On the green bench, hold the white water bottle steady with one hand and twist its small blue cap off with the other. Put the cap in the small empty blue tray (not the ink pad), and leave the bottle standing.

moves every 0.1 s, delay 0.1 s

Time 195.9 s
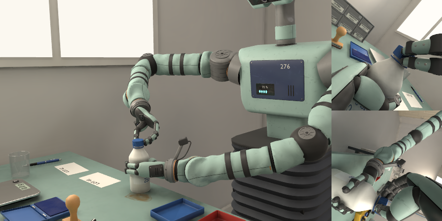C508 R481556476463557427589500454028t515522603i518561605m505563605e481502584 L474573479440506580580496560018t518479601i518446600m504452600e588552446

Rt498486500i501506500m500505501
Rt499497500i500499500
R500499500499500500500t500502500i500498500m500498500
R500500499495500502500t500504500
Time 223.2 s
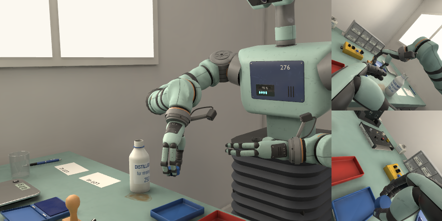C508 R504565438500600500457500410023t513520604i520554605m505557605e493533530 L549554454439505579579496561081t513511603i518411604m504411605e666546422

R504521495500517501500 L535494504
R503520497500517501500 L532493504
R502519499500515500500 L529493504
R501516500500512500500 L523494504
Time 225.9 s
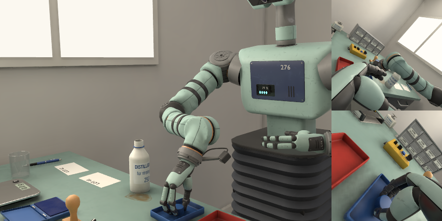C508 R506589435500600501425500434023t513520604i520554605m505557605e504544523 L572550457439505579579496561081t513511603i518411604m504411605e686529425

Rt500510498i499496499m500494498
Rt501500500i500500501m500499500
Rt500499500i500501500m500501500
Rt500499500i500502500m500502500
Rt500499500i500503500m500503500
Rt500498500i500504500m500503500
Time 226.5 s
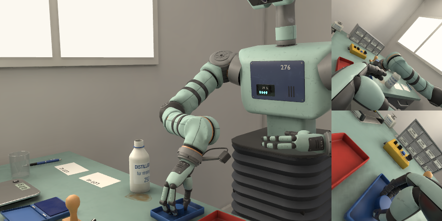C508 R506589435500600500425500434027t513518604i520555605m505559605e504544523 L572550457439505579579496561081t513511603i518411604m504411605e686529425

Rt500492500i500512500m500509500
Rt499490500i500514500m500510500
Rt499490500i500513500m501509500
Rt499493500i500509499m501506500
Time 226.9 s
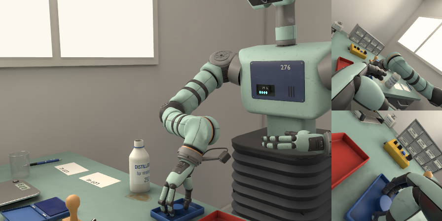C508 R506589435500600501425500434039t513513604i520564605m505566605e504544523 L572550457439505579579496561081t513511603i518411604m504411605e686529425

hold
Rt500501500i500501500m500501500
R500497501t500508500i500496501m500497500
R500490501t501517498i499491500m500493499
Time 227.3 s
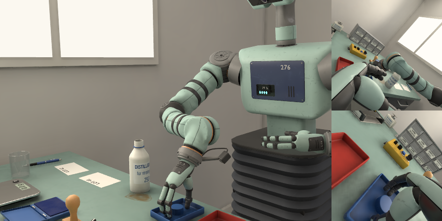C508 R506589435500600501425500434050t513509604i520572605m506570605e504544523 L572550457439505579579496561081t513511603i518411604m504411605e686529425

R501475502t502523496i499488499m500490498
R503458505t500496500i500498500m500499500e492487498
R505450507e491483496
R506452507
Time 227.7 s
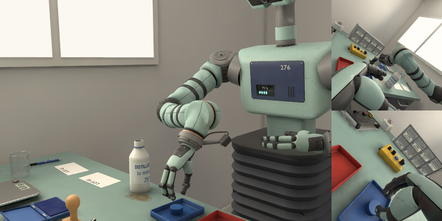C508 R506576436500600500425500434030t513521603i519564605m506564604e502541523 L572550457439505579579496561081t513511603i518411604m504411605e686529425

R506461506m500502501
R507471506
R505480505
R502491503
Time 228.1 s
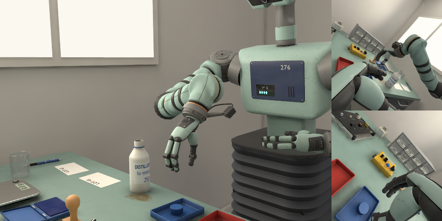C508 R509562438500600500425500434042t513512604i520566605m506567605e500536522 L572550457439505579579496561081t513511603i518411604m504411605e686529425

R501497502
hold
hold
hold
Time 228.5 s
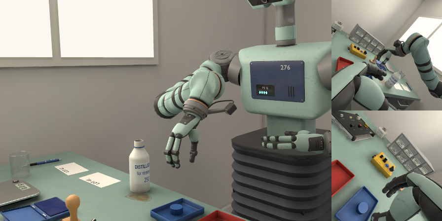C508 R509560438500600501425500434042t513512604i520566605m506567605e500535521 L572550457439505579579496561081t513511603i518411604m504411605e686529425

hold
hold
hold
hold
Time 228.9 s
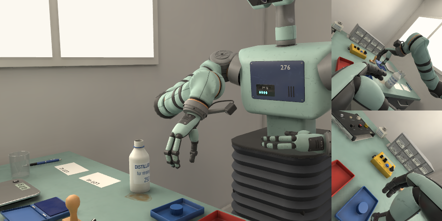C508 R509560438500600501425500434042t513512604i520566605m506567605e500535521 L572550457439505579579496561081t513511603i518411604m504411605e686529425

done
